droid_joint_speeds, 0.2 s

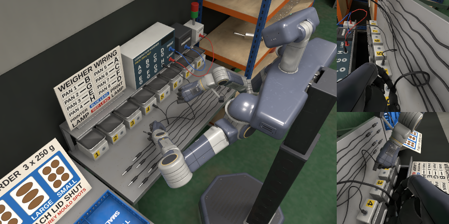R joints 5 33 -55 114 10 -79 -35, 451 67 213, 70 -10 -71, 14 99 -1, 3, tips 17 33 107, 18 58 108, 6 45 63, -10 43 56, -22 42 51. L joints 72 81 -128 99 -13 1 26, 500 249 64, 68 12 -72, -18 98 0, 3, tips 17 -34 106, 18 -59 107, 6 -45 62, -10 -43 56, -22 -42 51. Torso joints 589. Base. Camera -145 917 1236, 42 -53 -74, -79 -62 -1

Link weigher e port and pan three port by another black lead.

[-0.20, 0.51, 0.24, -0.54, 0.66, 0.26, -0.23, 1.00, 0.000, 0.015, -0.005, 0.005, -0.015, -0.005, 0.000, 0.000, 0.000, 0.000, 0.000, 0.000, 0.000, 0.000, 0.000, -0.36, -0.02, 0.04, -0.26, -0.03, 0.32, -0.04, 1.00, 0.000, 0.000, 0.000, 0.000, 0.000, 0.000, 0.000, 0.000, 0.000, 0.000, 0.000, 0.000, 0.000, 0.000, 0.000, 0.000, 0.000, 0.000, 0.00]
